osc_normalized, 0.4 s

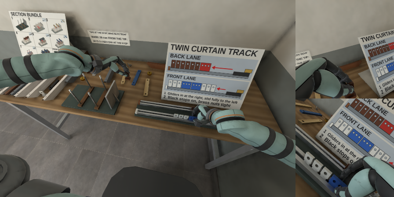R 436 -138 46, 2 20 -98, 100 6 4, 12, tips 12 27 104, 18 52 105, 4 52 105. L 491 191 221, 9 -62 -78, -99 3 -13, 0, tips 12 -33 105, 17 -46 106, 4 -46 105. Base. Head 12 46. Camera 124 17 545, 60 14 -79, 20 -98 -2

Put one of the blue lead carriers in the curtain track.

[-0.001, 0.002, 0.016, 0.000, 0.000, 0.000, 0.62, 0.000, 0.000, 0.000, 0.000, 0.000, 0.000, 0.000, 0.000, 0.000, 0.001, -0.067, -0.022, 0.000, 0.000, 0.000, 1.00, 0.000, 0.000, 0.000, 0.000, 0.000, 0.000, 0.000, 0.000, 0.000, 0.000, 0.000, 0.000, 0.000, 0.000]
